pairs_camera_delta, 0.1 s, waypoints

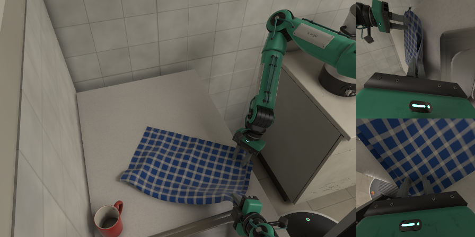R 243 165 1131, -27 82 51, -73 -52 45, 35. L 187 264 944, -21 -29 93, -22 94 24, 3. Camera 973, 1 -66 -75

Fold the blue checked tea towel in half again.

R: position x=+4 y=+3 z=-1 rotation rx=-0.1 ry=+0.4 rz=+0.3 grip=-7 | L: position x=+0 y=+0 z=+0 rotation rx=+0.1 ry=-0.7 rz=+0.2 grip=+2
